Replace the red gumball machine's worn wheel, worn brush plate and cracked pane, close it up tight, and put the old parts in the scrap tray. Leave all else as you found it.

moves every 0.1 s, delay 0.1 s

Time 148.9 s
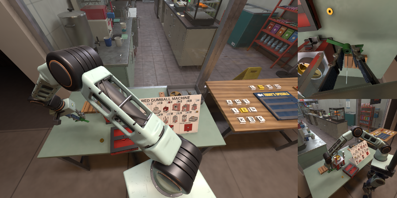C549 R390653348503598520413512452025e460540311

R518448514488460499500
R520447515488459501500
R522449516489459503500
R523451518490459505500
R525453520491459507500e542499524
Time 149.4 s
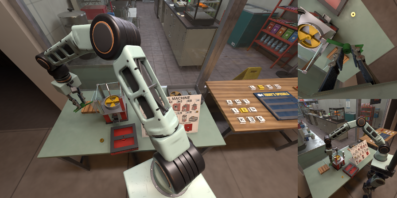C549 R401625356492600499471497404025e484530323

R526457523491459508500
R530463530492459510500
R532473533494463511500
R534479538495464513500
R534484540495464514500
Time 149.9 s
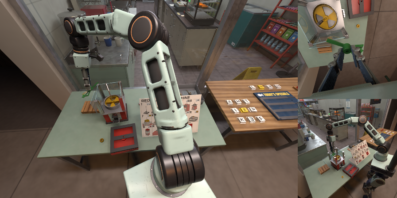C549 R417607371482596478543488411025e502536336

R532495539496464515500
R529505534498467516500
R521514523499476512500
R512517513499486507500
R503512505500493503500
